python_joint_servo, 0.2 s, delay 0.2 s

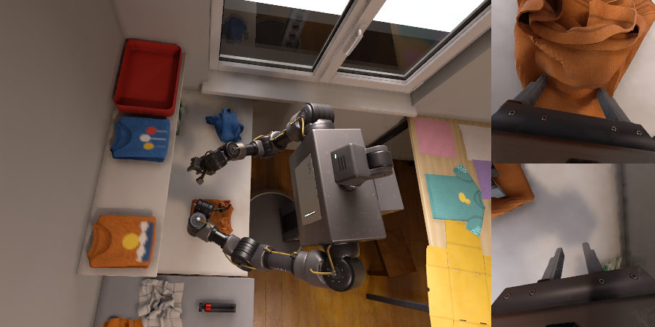R joints 9 7 -13 113 -22 -96 -42, 518 -211 148, 46 -8 -88, 86 -20 47, 36. L joints 38 -9 -41 51 -78 -71 -71, 477 -12 21, 0 0 -100, 12 99 0, 96. Torso joints 830. Base. Camera 489 202 1434, -16 -32 -93, -99 8 14
right.servo_j([0.165, 0.123, -0.231, 1.975, -0.376, -1.667, -0.740])
right.gripper.move(0.036)
left.servo_j([0.667, -0.150, -0.715, 0.893, -1.362, -1.244, -1.246])
left.gripper.move(0.096)
torso.move(0.830)
base.move(0.000, 0.000, 0.000)

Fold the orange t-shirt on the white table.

right.servo_j([0.121, 0.027, -0.116, 1.923, -0.218, -1.729, -1.221])
left.servo_j([0.667, -0.148, -0.722, 0.889, -1.350, -1.238, -1.258])
